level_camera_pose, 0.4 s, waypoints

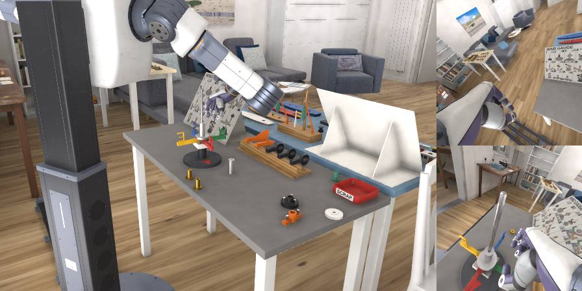R -25 425 1409, -28 95 -16, -54 -1 84, 23, tips 17 21 106, 16 73 108, 6 43 74, -10 40 65, -22 39 59. L -519 86 1604, 14 99 -2, -14 0 -99, 0, tips 15 -38 125, 16 -56 126, 6 -44 74, -10 -40 66, -22 -39 59. Base. Camera 598, 0 36 93, 100 0 0
R494606602472595484446499584023t500500500i500500500m500500500r500500500l500500500 L370521651514599498486500401000t500500500i500500500m500500500r500500500l500500500 B500500500

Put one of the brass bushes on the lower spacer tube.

R495606603472595484446499584023t499499500r500500501 Lt499500500r500500499
